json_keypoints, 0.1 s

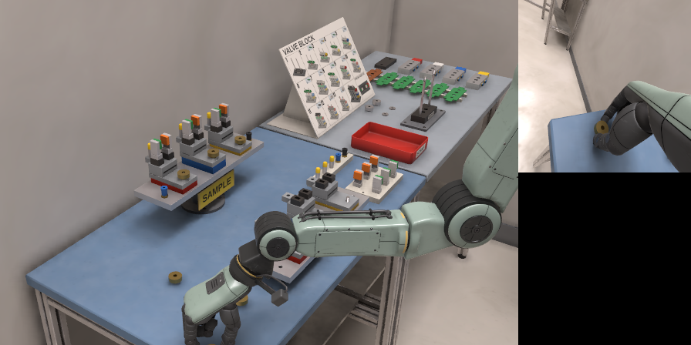R 608 284 880, 0 0 -100, 86 51 0, 12, tips 20 34 149, 21 78 151, 8 52 90, -13 48 80. Base. Camera 228 1074 1763, 29 -82 -50, -94 -34 0
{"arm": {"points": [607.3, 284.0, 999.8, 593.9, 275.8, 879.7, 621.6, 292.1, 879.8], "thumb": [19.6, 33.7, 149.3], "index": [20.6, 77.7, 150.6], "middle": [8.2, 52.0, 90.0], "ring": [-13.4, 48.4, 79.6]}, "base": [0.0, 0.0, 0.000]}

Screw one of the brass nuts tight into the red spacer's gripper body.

{"arm": {"points": [607.5, 284.0, 998.4, 599.1, 278.7, 878.4, 616.3, 288.9, 878.4], "thumb": [20.1, 43.6, 146.3], "index": [22.1, 67.2, 147.6], "middle": [8.2, 51.5, 86.5], "ring": [-13.4, 48.3, 76.6]}, "base": [-0.1, 0.0, 0.000]}
